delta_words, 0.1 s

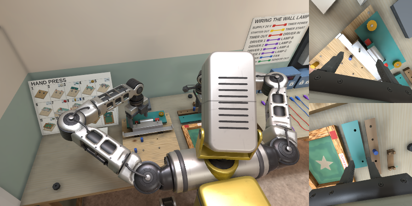R 226 730 734, 0 100 -1, -17 1 99, 34. L -99 692 618, 0 100 0, 67 0 74, 89. Base. Camera 814, -2 68 73, 100 3 0

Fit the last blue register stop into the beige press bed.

R left 8 down 8 away 38 tipaway 0 L left 5 away 30 ccw 9 open 21 B500500500
